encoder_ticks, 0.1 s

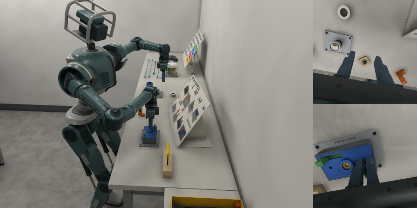R joints 68 27 -80 108 -108 96 64, 396 -65 64, 0 0 -100, -24 97 0, 8. L joints 114 86 -108 121 -85 95 50, 344 379 178, 0 0 -100, 25 -97 0, 42. Torso joints 423. Base. Camera 793 -1294 851, -25 86 -45, 96 29 2
2826,2358,1142,3277,817,3139,2776,8,3347,3024,825,3429,1081,3128,2618,42,423,0,0,2048

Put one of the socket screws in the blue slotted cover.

2828,2356,1141,3276,816,3142,2777,0,3347,3024,825,3429,1081,3128,2618,42,423,0,0,2048
